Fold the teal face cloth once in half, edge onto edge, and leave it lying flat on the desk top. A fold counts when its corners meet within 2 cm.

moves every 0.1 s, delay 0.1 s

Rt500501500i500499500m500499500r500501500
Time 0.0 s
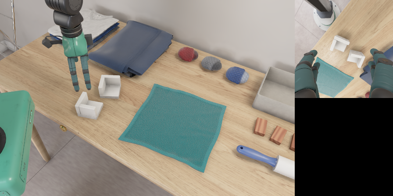C547 R446639409500600500480500598126t518426647i518574647m482574647r482426647e425514370

R506501502500503500500t500512500i500488500m500488500r500512500
R516502507500506500500
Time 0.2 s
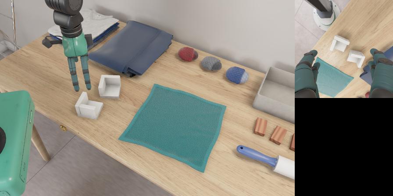C547 R446639409500600500480500598126t518426647i518573647m482573647r482427647e425514370

R528504512500509500500t500510499i500490499m500490499r500510499
R537505516500510500500t500506499i500490499m500490499r500510499
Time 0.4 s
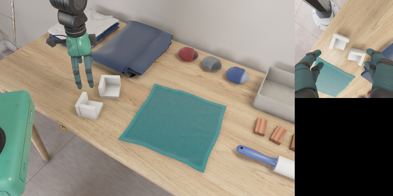C547 R450639410500600500485500599109t518437647i518562647m482562647r482438647e426515371

R544506518500511500500t500505500i500489500m500489500r500511500
R547507520500510500500t500505500i500488500m500488500r500512500
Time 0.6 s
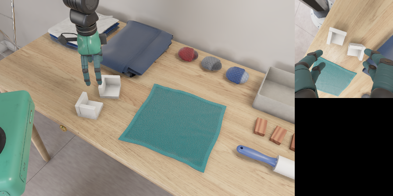C547 R458640413500600500492500600099t518441646i518556646m482556646r482444646e431518373

R550509521500510500500t500507500i500488500m500488500r500512500
R550510521500510499500t500508500i500488500m500488500r500512500
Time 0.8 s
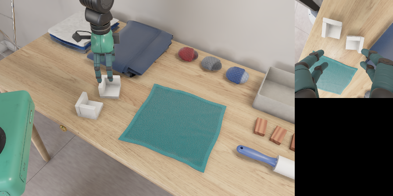C547 R468642417499600500499500600088t518445646i518549647m482549647r482451647e436522376

R550511521500510499500t500508500i500495500m500495500r500505500
R550512521500510499500t500509500i500495500m500495500r500505500
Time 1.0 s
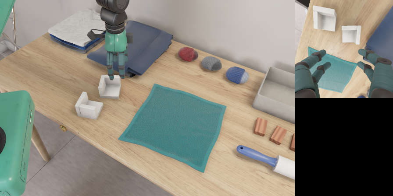C547 R478644421500600500506500600076t518450646i518542647m482542647r482458647e443527379

R549515520501510500500t500509500
R548518520501510500500t500498500
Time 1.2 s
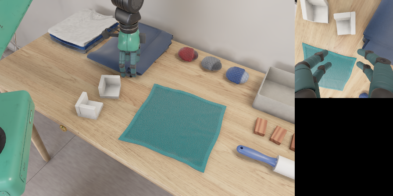C547 R488646426500600499513501599069t518456646i518540647m482540647r482460647e449533382

R546522519500510499500t500507500i500484498m500484498r500516498
R544527519500511499500t500505500i500499500m500499500r500501500
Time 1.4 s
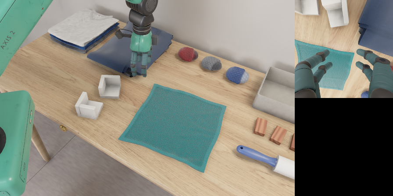C547 R498650429499600500520500598066t518456647i518538647m482538647r482462647e455541384

R538531517500511499500t500513499i500487498m500487498r500513498
R530534513501510499500t500501500i500507501m500507501r500493501
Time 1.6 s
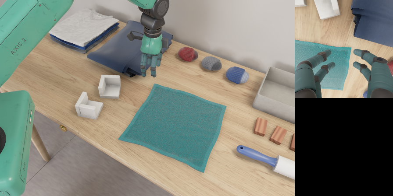C547 R507656433499600499528501596054t518462647i518533646m482533646r482467646e461550387

R520533508501510499500i500506501m500506501r500494501
R512530505501510499500
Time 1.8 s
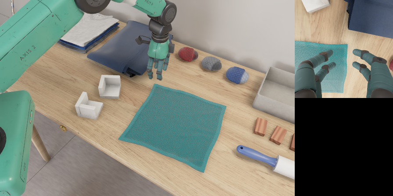C547 R512663435500600500534500594052t518465646i518532646m482532646r482468646e465559390

R506524503500507500500
R502517502500503500500
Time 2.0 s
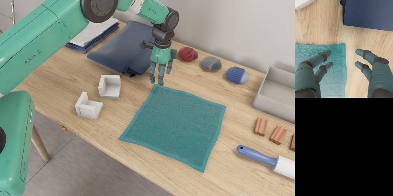C547 R514669436500600500541500591058t518463647i518537647m482537647r482463647e467566391

R501510500
R500504500
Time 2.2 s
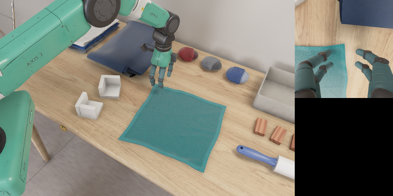C547 R515672436500600500542500591059t518463647i518537647m482537647r482463647e468569392

hold
hold
